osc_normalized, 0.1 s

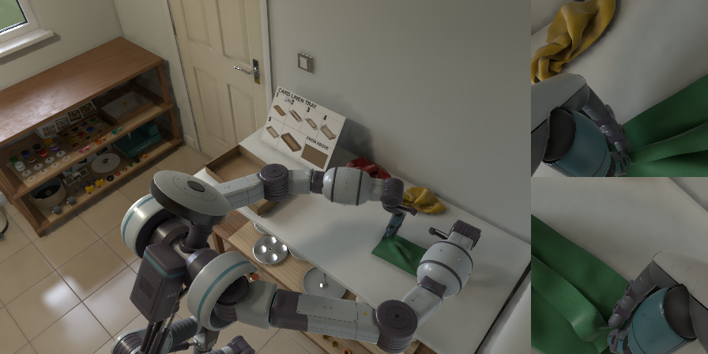R 805 -580 839, -40 -6 -91, 90 13 -41, 0, tips 23 50 151, 30 71 153, 6 70 153. L 816 -337 840, -40 -6 -91, -91 -13 41, 0, tips 22 -52 151, 30 -69 154, 6 -66 153. Base. Camera -260 -816 2293, 47 53 -71, 71 -70 -6

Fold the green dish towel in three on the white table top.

[0.005, -0.004, 0.006, 0.008, -0.011, 0.000, 1.00, 0.000, 0.000, 0.000, 0.000, 0.000, 0.000, 0.000, 0.000, 0.000, 0.008, 0.005, -0.001, -0.003, -0.019, 0.000, 1.00, 0.000, 0.044, 0.012, 0.000, -0.029, 0.008, -0.001, -0.019, 0.006, 0.000, 0.000, 0.000]
